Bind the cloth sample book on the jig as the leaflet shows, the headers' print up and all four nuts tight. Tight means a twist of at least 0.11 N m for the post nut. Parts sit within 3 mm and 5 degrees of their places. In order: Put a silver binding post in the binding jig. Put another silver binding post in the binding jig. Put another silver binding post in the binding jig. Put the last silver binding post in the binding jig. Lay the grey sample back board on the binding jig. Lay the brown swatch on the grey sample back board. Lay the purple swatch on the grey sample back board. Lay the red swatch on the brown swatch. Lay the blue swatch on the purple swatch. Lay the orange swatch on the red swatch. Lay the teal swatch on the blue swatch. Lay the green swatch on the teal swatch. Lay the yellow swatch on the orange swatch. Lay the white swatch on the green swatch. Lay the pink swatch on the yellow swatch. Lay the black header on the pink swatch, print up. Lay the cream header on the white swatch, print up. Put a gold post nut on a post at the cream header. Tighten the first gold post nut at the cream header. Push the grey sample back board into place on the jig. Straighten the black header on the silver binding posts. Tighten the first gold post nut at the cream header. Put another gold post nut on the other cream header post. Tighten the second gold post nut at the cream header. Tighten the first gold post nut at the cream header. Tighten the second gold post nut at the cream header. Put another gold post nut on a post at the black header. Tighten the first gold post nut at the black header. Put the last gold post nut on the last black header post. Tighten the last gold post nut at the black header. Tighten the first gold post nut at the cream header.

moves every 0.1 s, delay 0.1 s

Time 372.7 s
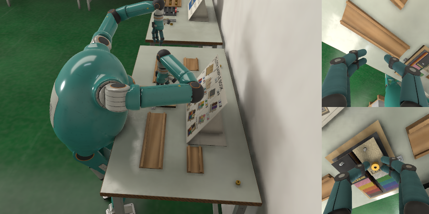C540 R500727550499600500448499414023t500479646i512520647m488520646e533675482 L493694643500600500545500411040t500529645i512472646m488472646e425660657

Rt500505500i500494500m500495500
Rt500501500i500499500m500499500
R500501500t500508497i500495498m500493498
R500501500t500514493i500491495m500488495
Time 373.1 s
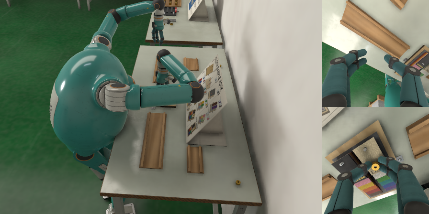C540 R500727550499600500448499414014t500484646i512514647m488515647e533675482 L493694643500600500545500411040t500529645i512472646m488472646e425660657

Rt500519491i500487494m500484493
Rt500517492
Rt500517492i500494498m500483493
hold
